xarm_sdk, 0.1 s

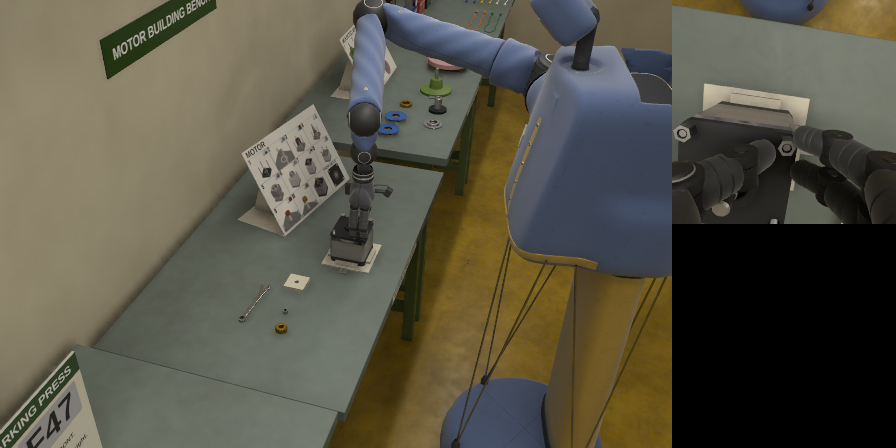R 578 -27 132, 1 0 -100, 10 99 1, 13, tips 0 -18 177, 15 17 178, -15 17 178. Base. Camera 417 1676 1319, 11 -82 -56, -99 -14 0
arm.set_servo_cartesian([577.9, -26.9, 131.7, 179.7, 0.3, 174.3])
arm.set_gripper_position(70)
arm.move_thumb(0.0, -18.4, 176.6)
arm.move_index(15.2, 16.7, 178.2)
arm.move_middle(-15.2, 16.7, 177.9)
base.move(0.0, 0.0, 0.0)

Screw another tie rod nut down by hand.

arm.set_servo_cartesian([579.4, -23.7, 131.6, 179.6, 0.3, 198.3])
arm.set_gripper_position(71)
arm.move_thumb(0.0, -18.6, 176.5)
arm.move_index(15.2, 17.0, 178.2)
arm.move_middle(-15.2, 16.6, 178.0)
base.move(-0.1, -0.2, 0.0)
